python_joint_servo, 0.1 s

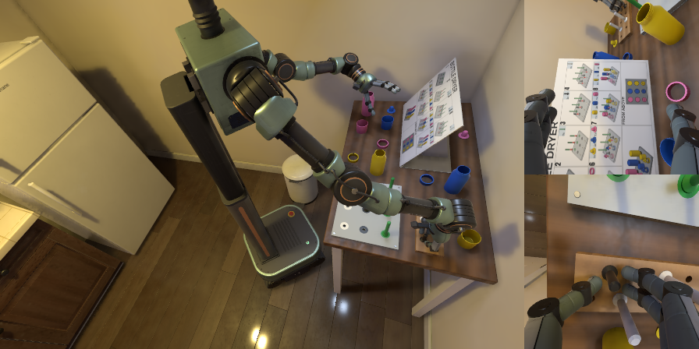R joints 23 36 37 44 -72 -92, 446 -550 45, 3 15 -99, 51 85 15, 22, tips 0 -20 145, 12 19 147, -12 20 147. L joints 40 -7 37 62 -70 -79, 641 -38 215, 16 -88 -44, -35 36 -86, 126, tips 0 75 145, 12 -74 147, -12 -74 147. Torso joints 941. Base. Camera -36 -755 994, 7 63 -77, 90 -37 -23
right.servo_j([0.398, 0.631, 0.654, 0.776, -1.264, -1.609])
right.gripper.move(0.022)
right.move_thumb(0.000, -0.020, 0.145)
right.move_index(0.012, 0.019, 0.147)
right.move_middle(-0.012, 0.020, 0.147)
left.servo_j([0.704, -0.114, 0.643, 1.076, -1.230, -1.380])
left.gripper.move(0.126)
left.move_thumb(0.000, 0.075, 0.145)
left.move_index(0.012, -0.074, 0.147)
left.move_middle(-0.012, -0.074, 0.147)
torso.move(0.941)
base.move(0.000, 0.000, 0.000)

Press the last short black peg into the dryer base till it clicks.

right.servo_j([0.397, 0.631, 0.657, 0.775, -1.263, -1.606])
right.gripper.move(0.024)
right.move_thumb(0.000, -0.021, 0.145)
right.move_index(0.012, 0.020, 0.147)
left.servo_j([0.705, -0.114, 0.641, 1.077, -1.230, -1.381])
